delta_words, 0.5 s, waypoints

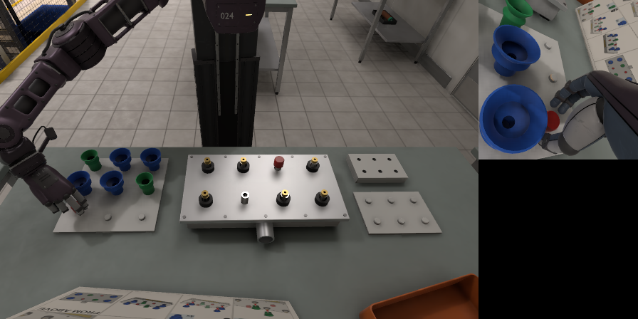R -374 550 347, 0 100 1, 84 0 -55, 35, tips 12 15 104, 20 63 105, 5 63 106, -8 33 56, -18 32 50. Base. Camera 583, 2 74 67, 100 -3 0

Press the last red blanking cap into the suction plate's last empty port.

R right 1 down 9 close 10t500505500i499495500m500494500r500500500l500500499 B500500500
